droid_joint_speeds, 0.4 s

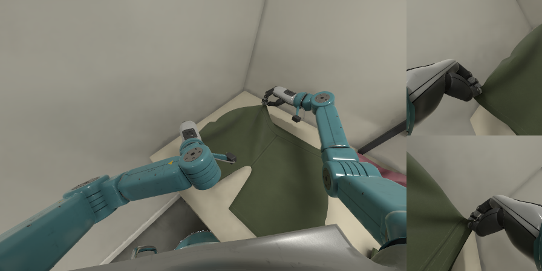R joints 39 29 6 62 78 -55 -63, 648 -386 104, 46 24 -85, 74 42 52, 0, tips 16 45 122, 22 56 125, 4 52 124. L joints 49 5 -75 117 -20 -115 74, 443 -6 150, 39 7 -92, -90 -17 -39, 0, tips 16 -41 123, 21 -52 125, 7 -50 124. Torso joints 308. Base. Head -8 52. Camera 142 -10 556, 61 -8 -79, -14 -99 0

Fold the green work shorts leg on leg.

[-0.04, -0.03, 0.16, -0.06, 0.26, -0.05, -0.27, 1.00, 0.000, 0.000, 0.000, 0.000, 0.000, 0.000, 0.000, -0.004, -0.001, -0.16, -0.10, 0.05, 0.16, -0.26, 0.01, -0.31, 1.00, 0.000, 0.000, 0.000, 0.000, 0.000, 0.000, 0.000, 0.000, 0.000, 0.002, 0.000, 0.000, 0.000, 0.00, 0.00]
